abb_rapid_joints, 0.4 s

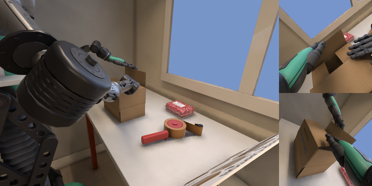R joints 17 50 -49 103 80 -17 -35, 433 -80 156, 24 38 -89, 58 68 45, 26, tips 56 104 74, 25 141 100, 6 149 108, -17 142 101, -40 123 85. L joints 24 29 -38 109 18 -63 33, 504 70 236, 16 -13 -98, -95 25 -19, 30, tips 55 -104 74, 27 -143 97, 4 -154 102, -17 -144 99, -40 -123 85. Torso joints 440. Base. Camera 39 -647 435, 61 72 -34, 77 -64 1
T_ROB_R: MoveAbsJ [16.7,49.8,-49.3,103.3,80.0,-17.2,-34.7], vmax, fine, tool0;
T_ROB_R: g_MoveTo 25.6;
T_ROB_R: Set_thumb [55.8,104.1,74.0];
T_ROB_R: Set_index [25.4,141.0,99.9];
T_ROB_R: Set_middle [5.9,148.5,107.9];
T_ROB_R: Set_ring [-17.4,141.9,101.4];
T_ROB_R: Set_little [-39.7,123.1,85.0];
T_ROB_L: MoveAbsJ [23.6,29.0,-38.4,108.7,18.4,-63.1,32.5], vmax, fine, tool0;
T_ROB_L: g_MoveTo 29.6;
T_ROB_L: Set_thumb [55.0,-103.8,74.4];
T_ROB_L: Set_index [26.8,-143.2,97.0];
T_ROB_L: Set_middle [4.2,-153.6,102.0];
T_ROB_L: Set_ring [-17.4,-144.0,98.9];
T_ROB_L: Set_little [-39.9,-123.0,84.8];
Set_torso [439.9];
Set_base [0.0,0.0,0.0];

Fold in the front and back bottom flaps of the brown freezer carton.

T_ROB_R: MoveAbsJ [16.7,49.7,-49.5,103.2,78.8,-17.7,-33.8], vmax, fine, tool0;
T_ROB_R: g_MoveTo 27.0;
T_ROB_R: Set_thumb [55.9,104.4,74.1];
T_ROB_R: Set_index [25.7,141.2,98.4];
T_ROB_R: Set_middle [5.6,151.9,101.8];
T_ROB_R: Set_ring [-17.7,145.0,97.3];
T_ROB_R: Set_little [-39.7,123.0,85.1];
T_ROB_L: MoveAbsJ [21.8,30.0,-38.8,109.8,17.9,-60.5,31.8], vmax, fine, tool0;
T_ROB_L: g_MoveTo 29.7;
T_ROB_L: Set_index [26.8,-143.6,96.7];
T_ROB_L: Set_middle [4.8,-153.0,102.2];
T_ROB_L: Set_ring [-17.6,-144.8,97.3];
T_ROB_L: Set_little [-39.9,-122.9,85.0];
Set_base [0.0,-0.1,0.0];
